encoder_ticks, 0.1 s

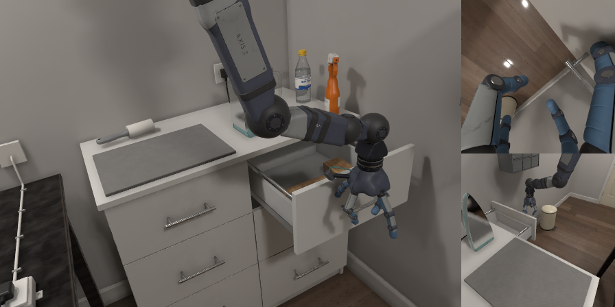R joints 129 9 69 -1 -79 -10, -214 -269 756, 0 0 -100, -46 -89 0, 50, tips 0 -33 147, 103 0 137, 0 33 146, -90 0 145. Torso joints 573. Base. Camera -411 496 1359, 56 -69 -46, -80 -58 -11
3512,2156,2838,2034,1148,1935,50,0,-33,147,103,0,137,0,33,146,-90,0,145,573,0,0,2048

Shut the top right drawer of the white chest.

3413,2141,2856,2037,1146,2030,50,0,-33,147,109,0,133,0,32,146,-90,0,145,573,0,0,2048
